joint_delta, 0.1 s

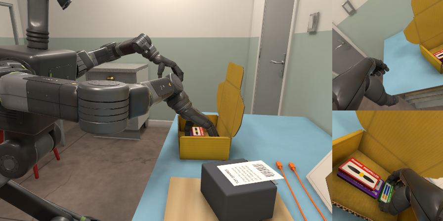R joints 96 23 -92 94 51 -76 76, 590 -39 22, -1 0 -100, 100 0 -1, 53, tips 15 15 124, 21 82 126, 4 83 125, -12 76 122, -27 79 109. L joints 131 76 -105 127 70 -68 64, 484 291 171, 16 -13 -98, -98 -11 -14, 70, tips 15 -4 125, 21 -89 126, 4 -89 125, -13 -90 121, -27 -90 109. Torso joints 180. Base. Camera 508 -766 356, -4 96 -29, 100 4 0

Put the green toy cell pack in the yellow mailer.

R499497500497499501501485t502519497i499486499m500495499r500500500l500500500 L500500500500500500500501t500500500i500500500m500500500r500500500l500499501 B500500500
